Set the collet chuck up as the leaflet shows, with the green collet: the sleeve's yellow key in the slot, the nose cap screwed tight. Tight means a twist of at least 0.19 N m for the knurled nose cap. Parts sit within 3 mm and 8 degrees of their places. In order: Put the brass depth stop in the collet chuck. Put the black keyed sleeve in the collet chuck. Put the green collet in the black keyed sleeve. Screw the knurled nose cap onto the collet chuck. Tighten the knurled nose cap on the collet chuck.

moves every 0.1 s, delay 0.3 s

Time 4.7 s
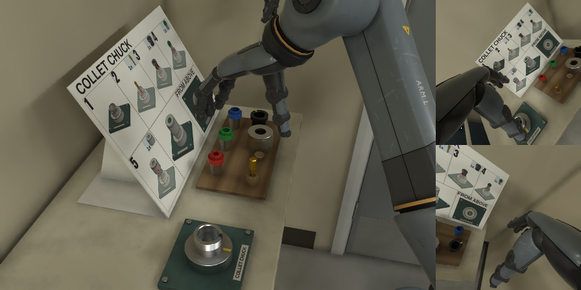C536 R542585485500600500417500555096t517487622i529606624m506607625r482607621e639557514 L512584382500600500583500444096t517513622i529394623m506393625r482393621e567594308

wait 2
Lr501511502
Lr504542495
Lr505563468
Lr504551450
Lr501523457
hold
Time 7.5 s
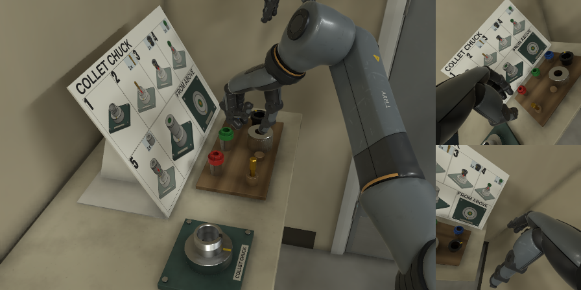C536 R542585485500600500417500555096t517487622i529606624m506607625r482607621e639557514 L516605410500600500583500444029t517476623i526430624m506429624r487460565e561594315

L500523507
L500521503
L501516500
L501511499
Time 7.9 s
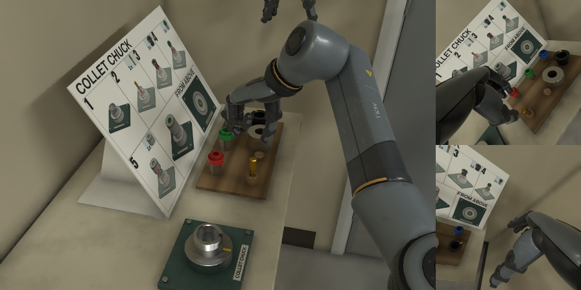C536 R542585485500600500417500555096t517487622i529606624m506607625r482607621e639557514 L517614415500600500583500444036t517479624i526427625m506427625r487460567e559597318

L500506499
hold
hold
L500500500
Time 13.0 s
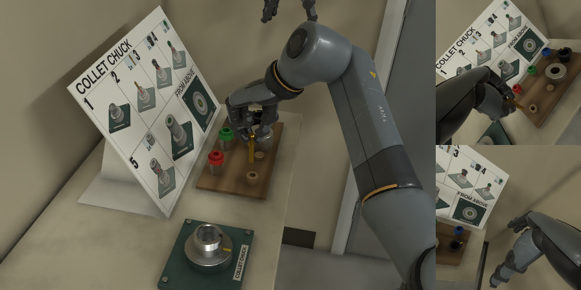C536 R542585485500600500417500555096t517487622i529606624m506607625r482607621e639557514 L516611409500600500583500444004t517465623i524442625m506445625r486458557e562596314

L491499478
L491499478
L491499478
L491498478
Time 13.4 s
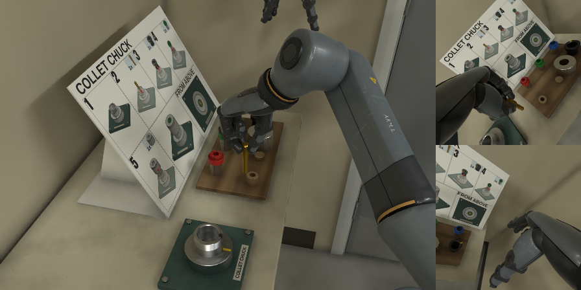C536 R542585485500600500417500555096t517487622i529606624m506607625r482607621e639557514 L513610400500600500583501444004t517465623i524442625m506445625r487458557e568596308

L491498479
L491498479
L491499479
L491500479
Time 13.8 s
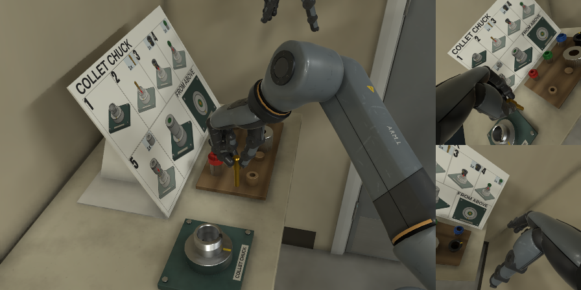C536 R542585485500600500417500555096t517487622i529606624m506607625r482607621e639557514 L508610390500600500583501444004t517465623i524442625m506445625r487458557e572597305

L491501479
L491502479
L490503478
L490504480
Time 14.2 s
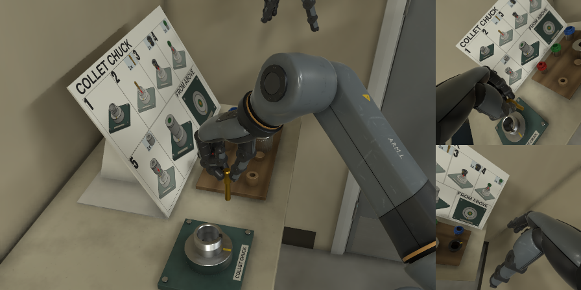C536 R542585485500600500417500555096t517487622i529606624m506607625r482607621e639557514 L504610381500600500583501444004t517465623i524442625m506445625r487458557e576599303

L490506483
L492505487
L494503491
L497501495
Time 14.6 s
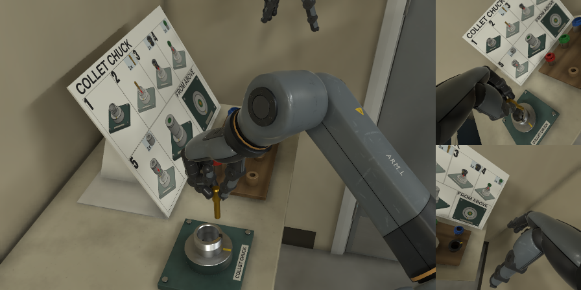C536 R542585485500600500417500555096t517487622i529606624m506607625r482607621e639557514 L500611371500600500583500444004t517465623i524442625m506445625r487458557e579601301

hold
L500500500
hold
hold
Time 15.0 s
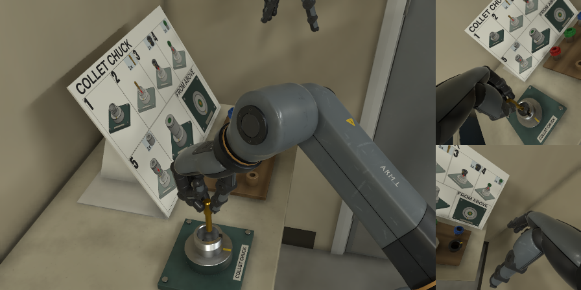C536 R542585485500600500417500555096t517487622i529606624m506607625r482607621e639557514 L497613367500600500583500444004t517465623i524442625m506445625r486458557e580602301

L500500500
L500502500
L500503501500500501500
L500504501
L501505500501500501500
L501505500501500501500
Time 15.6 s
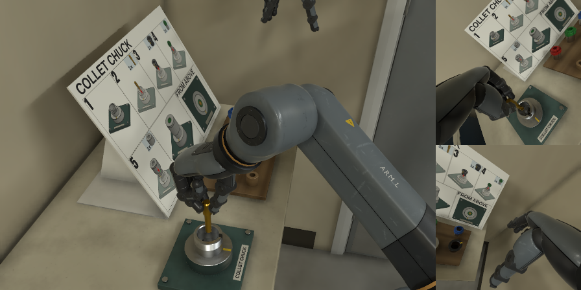C536 R542585485500600500417500555096t517487622i529606624m506607625r482607621e639557514 L497613367500600500583500444004t517465623i524442625m506445625r487458557e580602301

L501505500501500501500
L501506500501500501500
L500507501
L500507501500500501500
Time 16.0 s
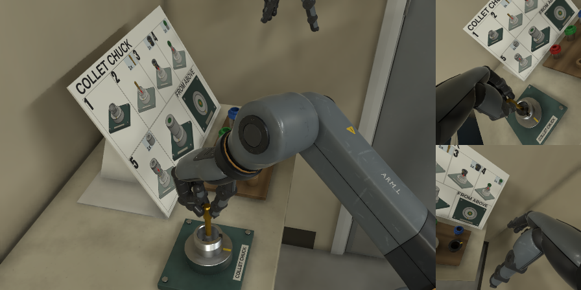C536 R542585485500600500417500555096t517487622i529606624m506607625r482607621e639557514 L497615367498600501583502444004t517465623i524442625m506445625r486458557e582603301

L500506500
L501507500
L501507500
L500507500
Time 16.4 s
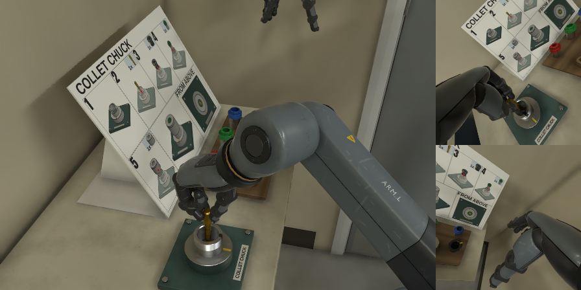C536 R542585485500600500417500555096t517487622i529606624m506607625r482607621e639557514 L497618368497600502583504444004t517465623i524442625m506445625r486458557e583605301

L500507500
L500507499
L500506500
L500505500
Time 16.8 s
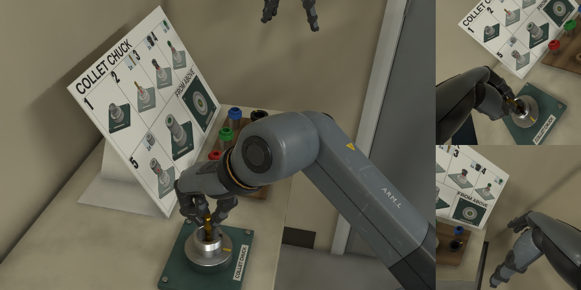C536 R542585485500600500417500555096t517487622i529606624m506607625r482607621e639557514 L497622368497600502583504444004t517465623i524442625m506445625r486458557e584606301

L501504501
L501503501
hold
L500500500
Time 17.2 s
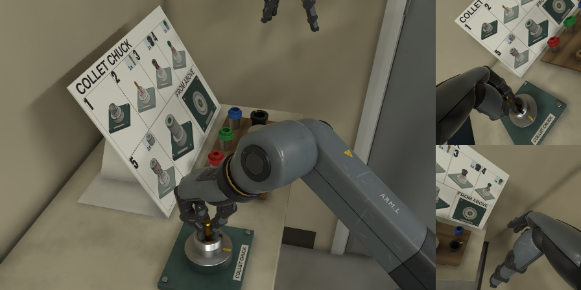C536 R542585485500600500417500555096t517487622i529606624m506607625r482607621e639557514 L497624368496600502583504444004t517465623i524442625m506445625r486458557e585607301

hold
hold
Lt501492498i500505499m500503499
Lt500501500i500501500m500501500
Li500499500m500499500
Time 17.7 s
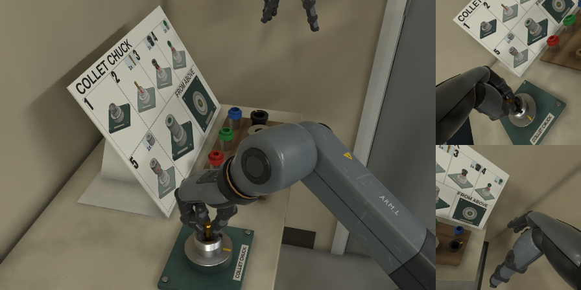C536 R542585485500600500417500555096t517487622i529606624m506607625r482607621e639557514 L497625368497600502583504444004t517465623i524442625m506445625r486458557e585608301

Lt500501500i500499500m500498500
Lt500501500i500498500m500497500
Lt500502500i500497500m500497500
Lt500508499i501492499m500490499r500501503
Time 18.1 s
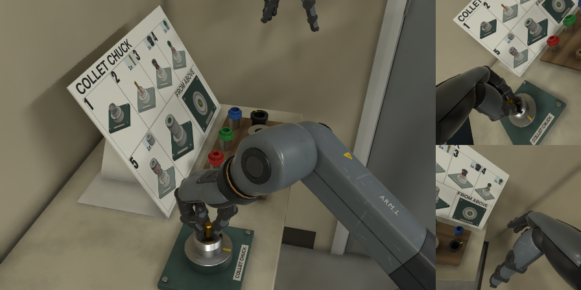C536 R542585485500600500417500555096t517487622i529606624m506607625r482607621e639557514 L497625368497600502583504444008t517467624i525441625m506444625r486458557e585608301

Lt500506499i501493499r500502506
Lt500504500r500502507
Li500499500r500501506
hold
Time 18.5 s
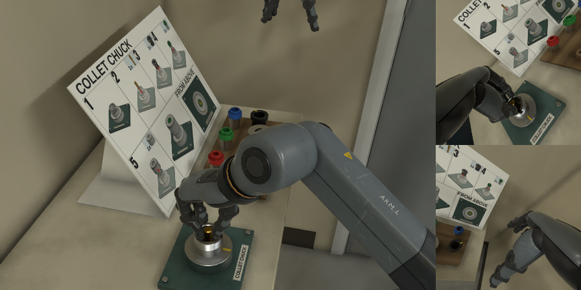C536 R542585485500600500417500555096t517487622i529606624m506607625r482607621e639557514 L497625368496600502583504444019t517471623i525435625m506437625r487458559e585608301

Lr500500502
hold
hold
L500495500t500505500i501495500m500494500
L500488500500500499500t500511500i501489500m500489500
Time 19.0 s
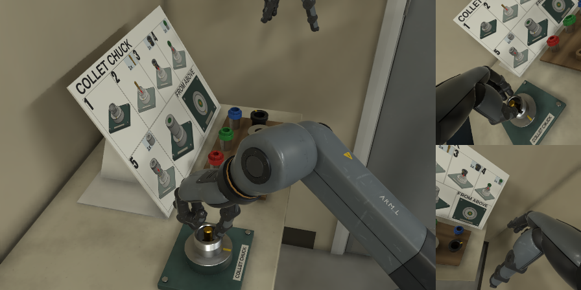C536 R542585485500600500417500555096t517487622i529606624m506607625r482607621e639557514 L497625368496600502583504444024t516474624i525433625m506433624r487460566e585608301

L500482501499500498500t500514500i501486500m500486500
L501479504499501498500
L504482513499502499500
L508488522499503499500
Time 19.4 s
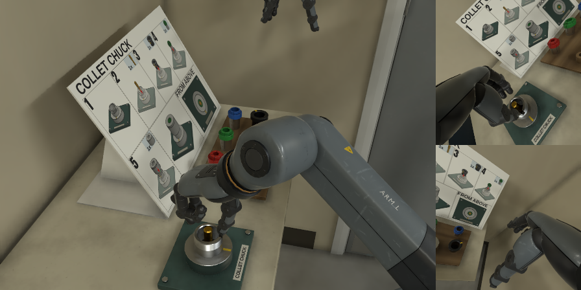C536 R542585485500600500417500555096t517487622i529606624m506607625r482607621e639557514 L497622368498600502583503444039t516481624i526425625m506425624r487460566e584607301

L509495529500504499500
L510500534500505500500
L510501536500505500500e486493507
L511500536500505500500
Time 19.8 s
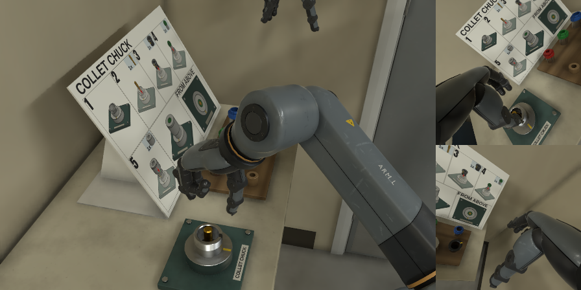C536 R542585485500600500417500555096t517487622i529606624m506607625r482607621e639557514 L499615375499600500581501441054t516488624i527418625m506418624r487460566e579603302

L511501535501505500500
L511501535501505500500
L509501535500505500500
L508501535500505500500
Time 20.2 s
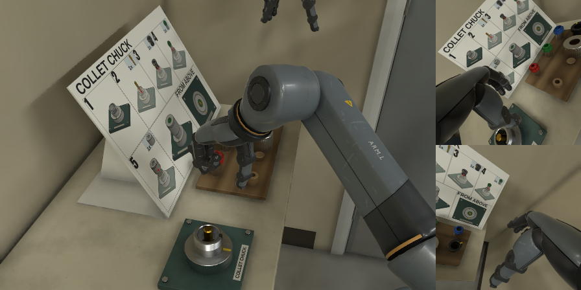C536 R542585485500600500417500555096t517487622i529606624m506607625r482607621e639557514 L504616390500600500576500435054t516488624i527418625m506418624r487460566e573600306

L509501535501505500500
L511502536501505500500
L511502536501505500500
L510501534501505500500
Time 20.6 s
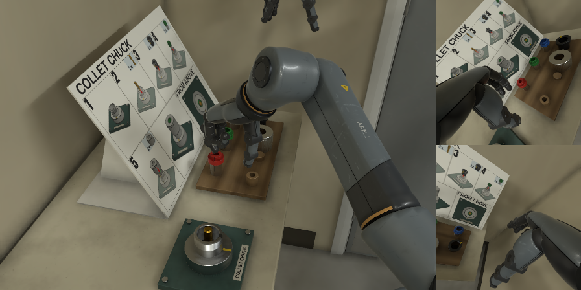C536 R542585485500600500417500555096t517487622i529606624m506607625r482607621e639557514 L508616406500600499571500430054t516488624i527418625m506418624r487460566e565599312

L510500534501505500500
L510500535500505500500
L510501535500505500500
L509502535501505501500
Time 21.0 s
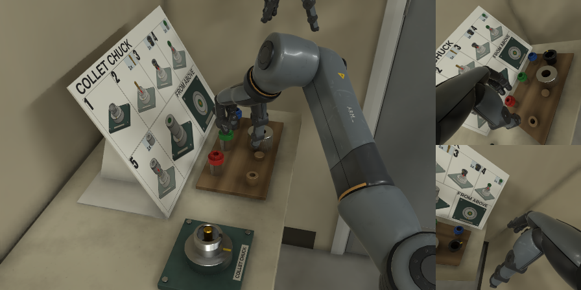C536 R542585485500600500417500555096t517487622i529606624m506607625r482607621e639557514 L513617421500600500566500425054t516488624i527418625m506418624r487460566e559600322

L509503535501504501500
L509502535500504500500
L510502535500505500500
L511502535501505500500
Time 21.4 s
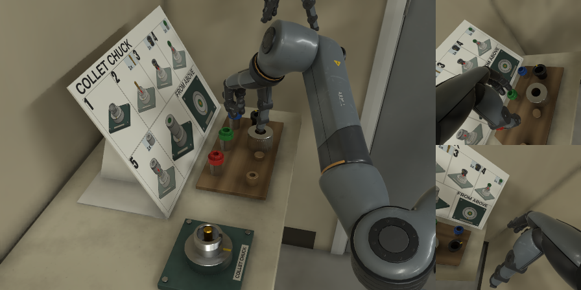C536 R542585485500600500417500555096t517487622i529606624m506607625r482607621e639557514 L517618437499600500560500420054t516488624i527418625m506418624r487460566e553602334

L510505532501504500500
L509508529501503500500
L508512525500502500500
L507515521
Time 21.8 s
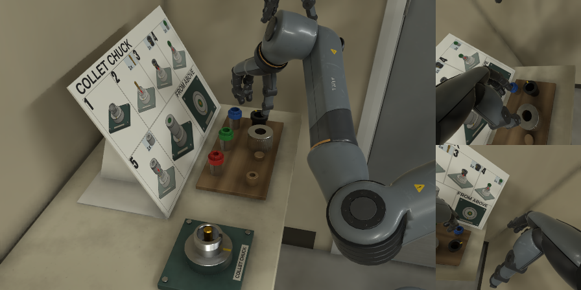C536 R542585485500600500417500555096t517487622i529606624m506607625r482607621e639557514 L522619452500600500554500416054t516488624i527418625m506418624r487460566e549604347

L505513515
L504509511
L503504506501501501500
hold
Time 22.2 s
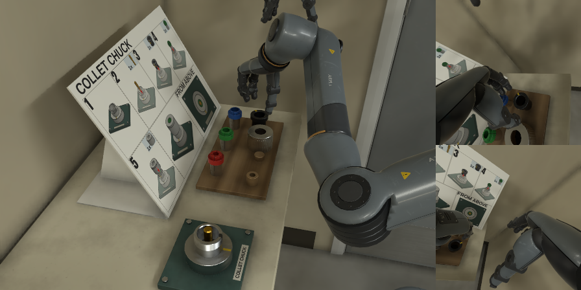C536 R542585485500600500417500555096t517487622i529606624m506607625r482607621e639557514 L525625463500600499552499415054t516488624i527418625m506418624r487460566e549605356

L500500499
hold
hold
L500502501
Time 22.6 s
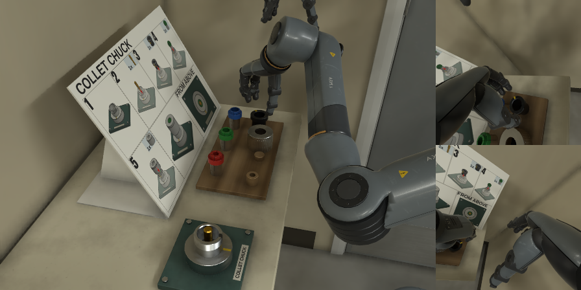C536 R542585485500600500417500555096t517487622i529606624m506607625r482607621e639557514 L526626465499600500551501414054t516488624i527418625m506418624r487460566e550607358

L500504502
L499506502
L499507502
L501509502
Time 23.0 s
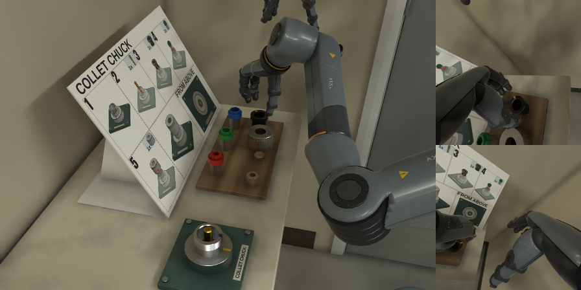C536 R542585485500600500417500555096t517487622i529606624m506607625r482607621e639557514 L526627465499600500551501414054t516488624i527418625m506418624r487460566e550607358

L501511501
L500511500
L500509500
L500506500
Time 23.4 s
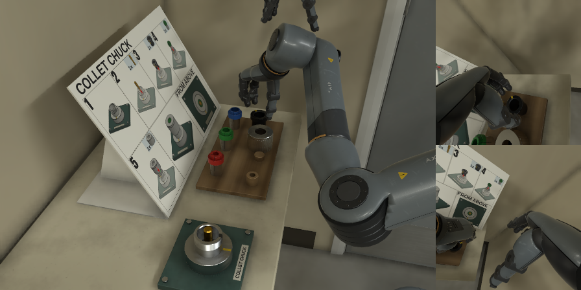C536 R542585485500600500417500555096t517487622i529606624m506607625r482607621e639557514 L526630466499600500551501414054t516488624i527418625m506418624r487460566e550608359

L500504500
hold
hold
hold
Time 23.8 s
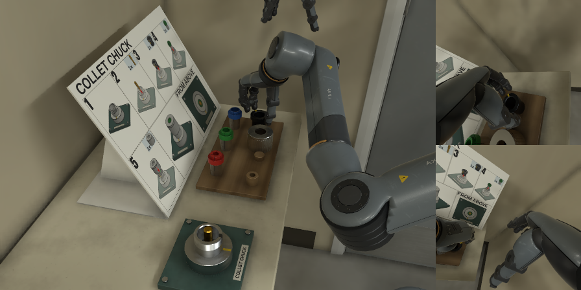C536 R542585485500600500417500555096t517487622i529606624m506607625r482607621e639557514 L525634466499600500551501414054t516488624i527418625m506418624r487460566e551609358

Lt500493500i499506500m500505500
Lt500487500i499511500m500511500
Lt500487500i499512500m500512500
Lt501500500i500501500m500501500
Lt501497499i500500499
Lt501489498i500503499m500501499r500500497
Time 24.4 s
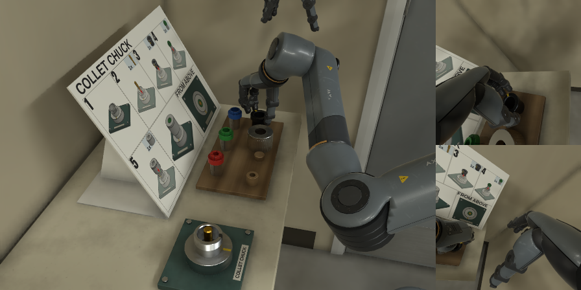C536 R542585485500600500417500555096t517487622i529606624m506607625r482607621e639557514 L525634466499600500551501414043t516483624i526423625m506423624r487460566e551610358

Lt501483496i500507499m500506498
Lt501486497r500500497
Lt501484496i499512498m500510497r500500497
Lm500510498r500500497
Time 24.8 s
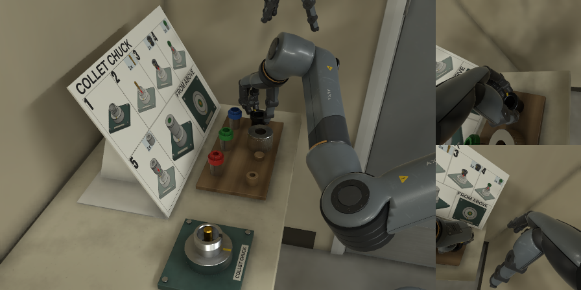C536 R542585485500600500417500555096t517487622i529606624m506607625r482607621e639557514 L525634466499600500551501414038t517479624i526425624m506424624r487460566e551610358

Lr500500497
Li499510498r500500497
hold
L501497500
